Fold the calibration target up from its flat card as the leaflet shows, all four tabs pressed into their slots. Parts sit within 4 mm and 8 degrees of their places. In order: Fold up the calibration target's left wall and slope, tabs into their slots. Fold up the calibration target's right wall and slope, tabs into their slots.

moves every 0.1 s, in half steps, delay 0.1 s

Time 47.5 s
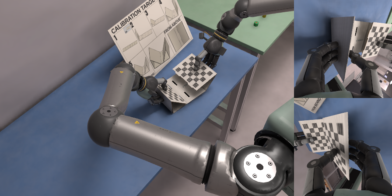C551 R549736479449577463563564545028t500476644i523522646m500522646r477522646e650649472 L506739449550579536565438545023t500521645i523480647m500480647r477480647e472652351

Rt500498501
hold
R497498497503500499500t500499500i500499500
R493496495504500495500t500501500m500499500r500499500
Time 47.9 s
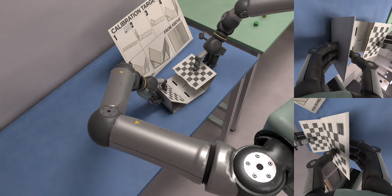C551 R549736478448577462563564545032t500474645i523524646m500524646r477524647e650649472 L506739449550579536565438545023t500521645i523480647m500480647r477480647e472652351

R492496493505500491500t500500499i500499500m500499500r500499500
R490498492508500488500i500500499m500500499r500500499 Lt500475490i500513495
R487498489511500487500t500499500i500501500m500501500r500501500
R486496486511500487500t500498500i500501500m500501500r500501500
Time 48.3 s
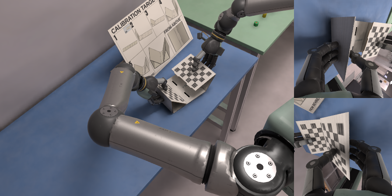C551 R547736478453581466566558547034t500473644i523524646m500524646r477524647e647646471 L506739449550579536565439545024t500522645i523480647m500480647r477480647e472652351

R485496488510500484500t500494500i500506500m500505500r500506500
R487498489510500484500t500489500i500510500m500510500r500511500 Lm500514495
R487498489512500485500t500485500i500515499m500515500r500515499
R488500492511500487500t500482500i500516499m500517500r500517499 Li500512496
